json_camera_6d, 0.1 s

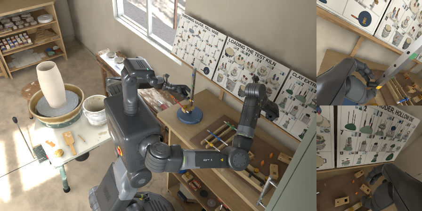R 521 54 1360, -3 60 80, 99 10 -4, 36, tips 15 21 124, 24 72 125, 6 72 125, -10 40 66, -21 39 59. L 201 -52 1808, 57 76 -31, -79 41 -45, 21, tips 16 -28 124, 24 -63 125, 7 -64 126, -10 -42 58, -21 -41 52. Base. Camera 1315, 0 -74 -67
{"right": {"position": [0.521, 0.054, 1.360], "rotation": [0.109, -0.792, 0.600, 0.994, 0.103, -0.044], "gripper": 0.036, "thumb": [0.015, 0.021, 0.124], "index": [0.024, 0.072, 0.125], "middle": [0.006, 0.072, 0.125], "ring": [-0.010, 0.040, 0.066], "little": [-0.021, 0.039, 0.059]}, "left": {"position": [0.201, -0.052, 1.808], "rotation": [0.212, -0.507, -0.835, -0.792, 0.412, -0.451], "gripper": 0.021, "thumb": [0.016, -0.028, 0.124], "index": [0.024, -0.063, 0.125], "middle": [0.007, -0.064, 0.126], "ring": [-0.010, -0.042, 0.058], "little": [-0.021, -0.041, 0.052]}, "base": [0.000, 0.000, 0.000]}

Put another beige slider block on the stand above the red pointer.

{"right": {"position": [0.521, 0.053, 1.360], "rotation": [0.109, -0.793, 0.600, 0.994, 0.103, -0.044], "gripper": 0.035, "thumb": [0.014, 0.021, 0.124], "index": [0.024, 0.072, 0.125], "middle": [0.007, 0.072, 0.125], "ring": [-0.010, 0.040, 0.066], "little": [-0.021, 0.039, 0.060]}, "left": {"position": [0.194, -0.059, 1.814], "rotation": [0.213, -0.507, -0.835, -0.791, 0.412, -0.452], "gripper": 0.026, "thumb": [0.016, -0.026, 0.124], "index": [0.024, -0.068, 0.125], "middle": [0.007, -0.067, 0.126], "ring": [-0.010, -0.040, 0.064], "little": [-0.021, -0.040, 0.057]}, "base": [0.000, 0.000, 0.000]}
